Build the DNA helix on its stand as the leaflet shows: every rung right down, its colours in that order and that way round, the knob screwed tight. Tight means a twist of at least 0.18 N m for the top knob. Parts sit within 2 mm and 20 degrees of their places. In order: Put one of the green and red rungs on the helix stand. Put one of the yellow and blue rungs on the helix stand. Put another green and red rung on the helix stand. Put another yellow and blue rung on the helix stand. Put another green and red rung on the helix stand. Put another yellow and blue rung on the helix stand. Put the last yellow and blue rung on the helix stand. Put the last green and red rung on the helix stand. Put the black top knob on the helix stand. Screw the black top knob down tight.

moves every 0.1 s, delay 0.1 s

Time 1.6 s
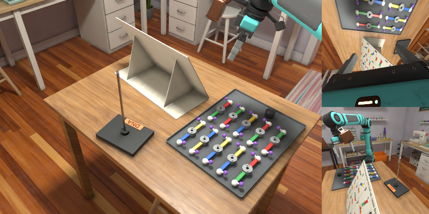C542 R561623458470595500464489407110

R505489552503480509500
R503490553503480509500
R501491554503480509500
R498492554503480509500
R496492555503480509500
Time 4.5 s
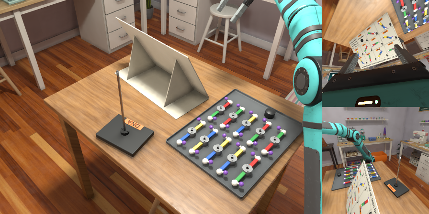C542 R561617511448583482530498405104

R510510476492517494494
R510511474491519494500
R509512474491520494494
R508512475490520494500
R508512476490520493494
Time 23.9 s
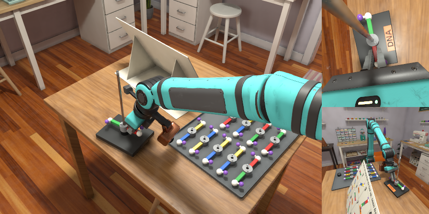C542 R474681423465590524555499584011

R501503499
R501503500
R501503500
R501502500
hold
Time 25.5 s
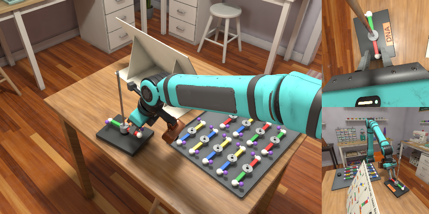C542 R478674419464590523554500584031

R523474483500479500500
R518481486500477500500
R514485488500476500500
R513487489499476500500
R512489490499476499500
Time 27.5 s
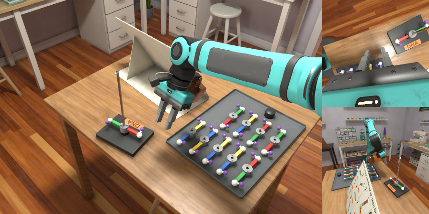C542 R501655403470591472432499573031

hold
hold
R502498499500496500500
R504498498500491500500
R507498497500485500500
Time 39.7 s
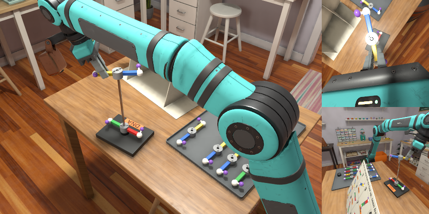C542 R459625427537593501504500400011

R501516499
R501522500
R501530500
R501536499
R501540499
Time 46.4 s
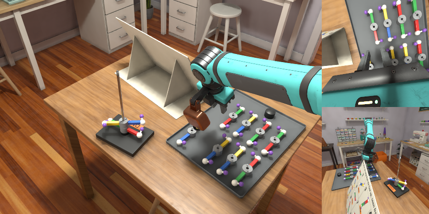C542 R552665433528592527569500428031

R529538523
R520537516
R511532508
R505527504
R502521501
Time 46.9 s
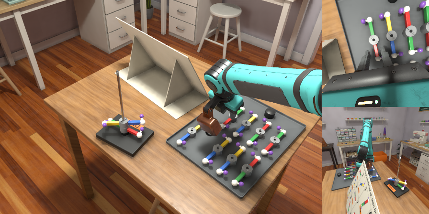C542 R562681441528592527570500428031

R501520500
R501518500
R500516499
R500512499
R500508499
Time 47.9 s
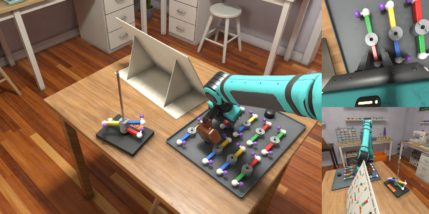C542 R563691441528592527570500428031

hold
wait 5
R499499499
hold
hold
hold
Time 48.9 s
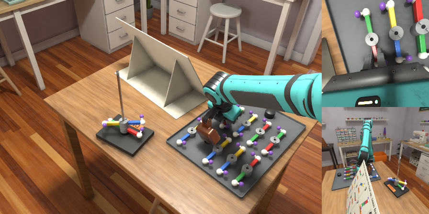C542 R563691441528592527569500428011

R500493499
R500487498
R499477497
R497471496
R494463494
R490457492
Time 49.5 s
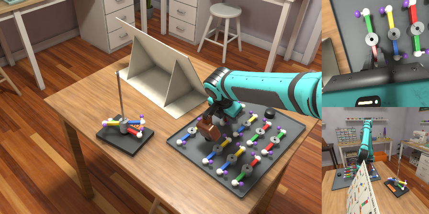C542 R562685441528592527570500428011

R485450488
R479445485
R474443483
R470445482
R467447481
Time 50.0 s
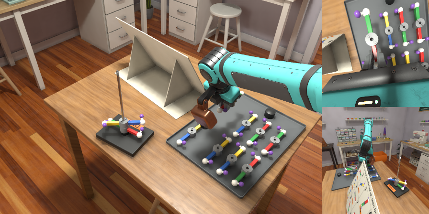C542 R555665436528592527570500428011

R464450481500501500500
R460452481
R458455482
R454457483500501500500
R452460484500502500500
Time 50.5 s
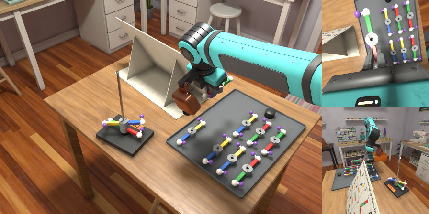C542 R539643428529592527569500428011

R449463486
R447465487500502500500
R445467488
R443470490500502500500
R442472491
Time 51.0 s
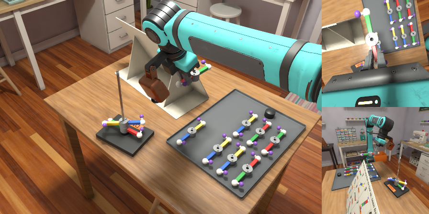C542 R517628423530592526567500426011

R441475492500502500500
R439477494500502500500
R438480496500503500500
R437484498
R438488500500502500500
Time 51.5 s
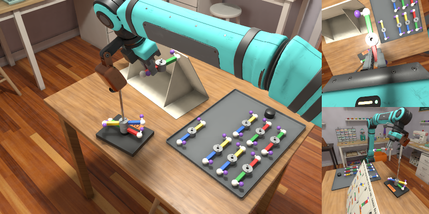C542 R491617420530592525565500424011

R443493502500502501500
R449498503
R459505504
R468509504501501500500
R480511503
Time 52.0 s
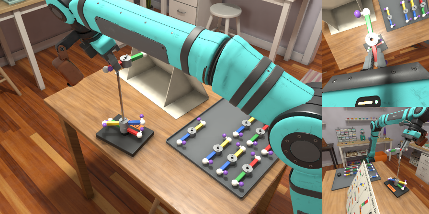C542 R466615421531592524563500422011

R490510502
R497507500
R500505500
hold
hold
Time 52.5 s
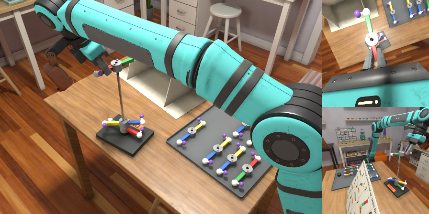C542 R461619422531592525562500422011

hold
hold
hold
hold
R503498500
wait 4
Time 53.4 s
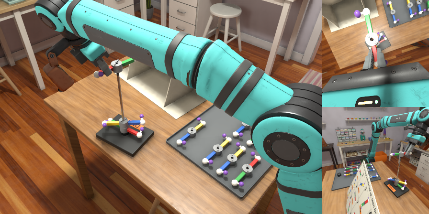C542 R461620422531592525562500422011

R502499500
R502500500
R502502500
R501503500
R501503499
R501504499
R502506499
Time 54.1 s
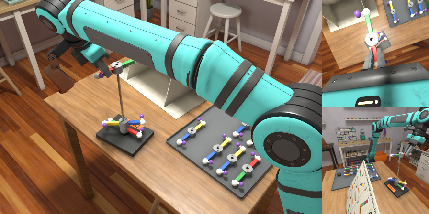C542 R461621422531592525562500422011

R502509500
R502513500
R501517500
R501523499
R501530499
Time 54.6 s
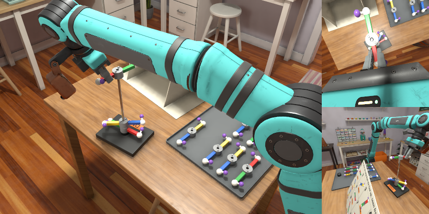C542 R461626422531591526562501422011

R501541500
R501550500
R501555500
R500561500
R500500500500500500500
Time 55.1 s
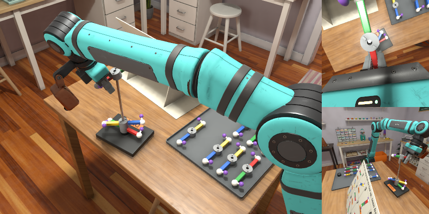C542 R461635422531592525562501422012

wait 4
R501500500
hold
R502498500
R503498500
R503497499
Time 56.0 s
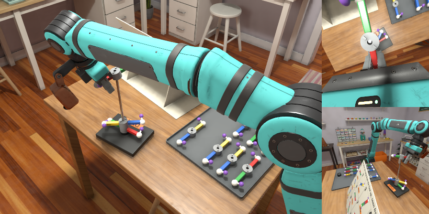C542 R461635422530592524562501421011

hold
R502497499500500500500
R502497499499500502500
R501497499497500503500
R501496499497500504500
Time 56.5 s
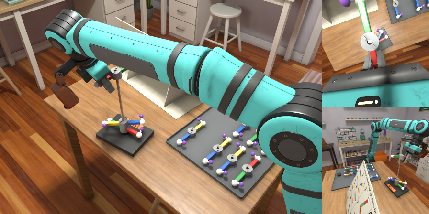C542 R461635422528593523562501422011

R501496499496501505500
R501495500496501505500
R501495500495501505500
R501495500496500505500
R500495499496500505500
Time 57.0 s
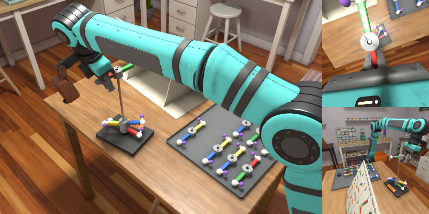C542 R461634422522596517562500422011

R501495499497500505500
R501496499497501504500
hold
hold
hold
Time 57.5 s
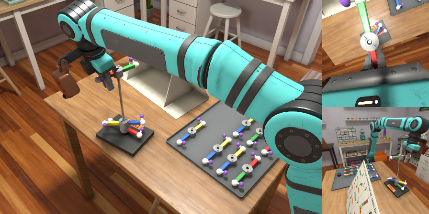C542 R461633422517598513562500422011

R502496500
R502495500500500500500
R502493499
R502492499
R501490499
R501489499
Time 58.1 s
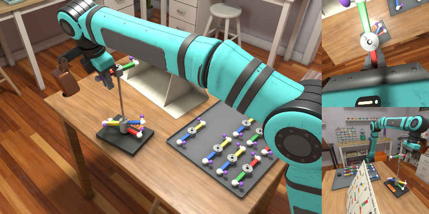C542 R461632422517598513562499422011

R501488500
R501488500
hold
R502495500
hold
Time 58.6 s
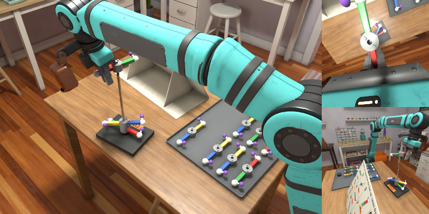C542 R461628422517598513562500422011

hold
hold
R503497494
R505495487
R509494476
R512497468
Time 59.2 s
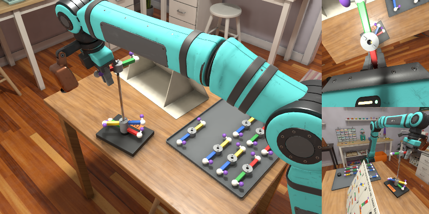C542 R462627419517598513562500422011

R517503459500498500500
R520511452500497500500
R521519450500496500500
R521526452500496500500
R519533456500495500500
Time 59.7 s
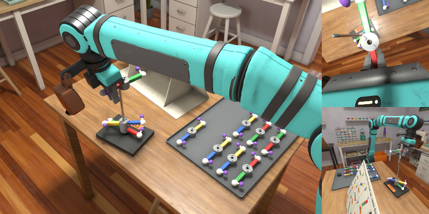C542 R468631401516598514565500424011

R518538460500495500500
R515543464500495500500
R514547469500495500500
R511550473500495500500
R510552477500495500500
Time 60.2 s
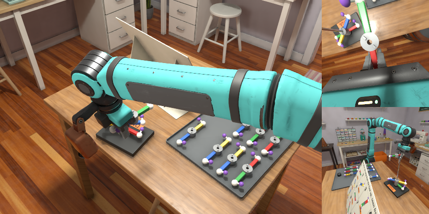C542 R475650385516597516570500429011

R508554481500496500500
R507556485500497500500
R506557490499498500500
R505556493499498500500
R503551496
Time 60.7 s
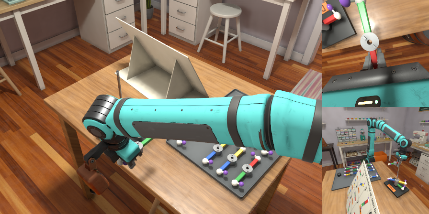C542 R477674378516597517574500432011

R502544497
R501532499
R501521500
R501511500
R501506500
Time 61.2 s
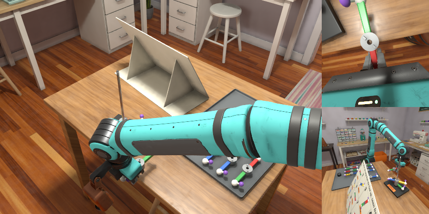C542 R478690378516597516574499433011

hold
hold
hold
R504503502
R505507503
R505513503
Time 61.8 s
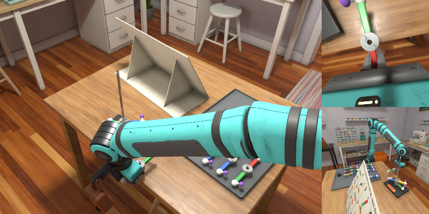C542 R478692378516597516574499433011

R503516502
R502517501
R501515500
R501510500501500501500
R501507500
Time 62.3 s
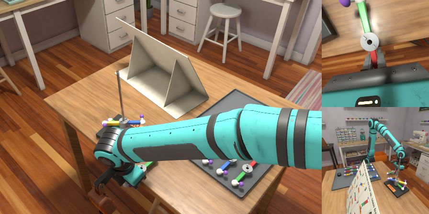C542 R479699379516597516574499433011

hold
R501501500
hold
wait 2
R501499499500500500515
R501499499500500500513
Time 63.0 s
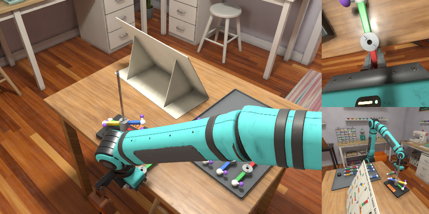C542 R479701379515597517574500433011

hold
hold
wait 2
R501496500
R501493500
R501488500501500499500
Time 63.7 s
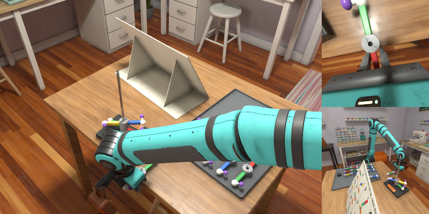C542 R479701379515597517574500433024

R500485499503500497500
R500484499505501495500
R500484498507501494500
R500486498507501494500
R500487499507501494500
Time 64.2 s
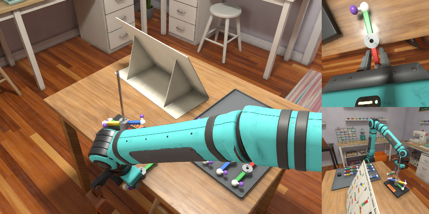C542 R479695378521595522574500433024

R500491499506500495500
R500494499505500496500
hold
hold
R502498500
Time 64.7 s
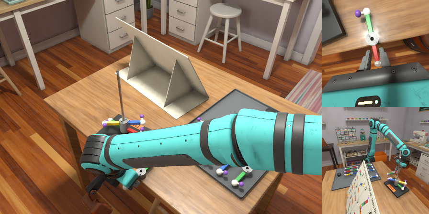C542 R478692378527592529574500432024

R502498500500500500476
hold
hold
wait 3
R501494500
R501488500
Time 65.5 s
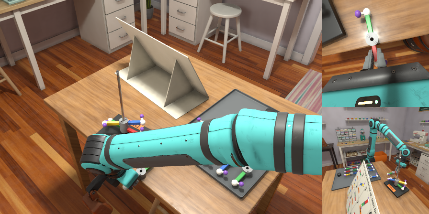C542 R478692378527592529574500432011

R500479500
R500472499
R499464500
R500458501
R499450503
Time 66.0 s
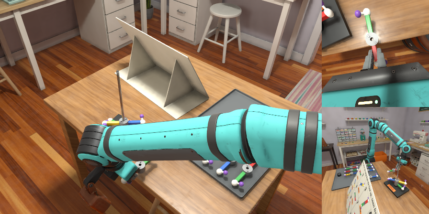C542 R478682378527592529574500432011

R498443505
R497439507500501500500
R496438510
R495440513
R493441516500502500500
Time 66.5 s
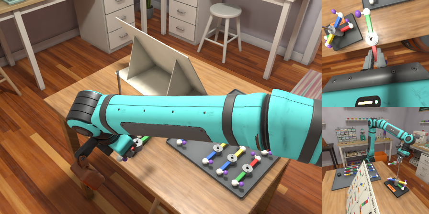C542 R476658381526592529573500432011

R492442519
R491444523500503500500
R490446527501503499500
R489448531501503499500
R487452534501503499500
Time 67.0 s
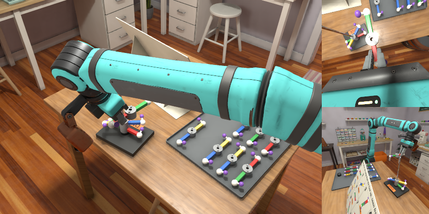C542 R472634390527592527571500429011

R486455538500504500500
R485461543500505500500
R485467547501505500500
R485477548501504500500
R486486545501504500500
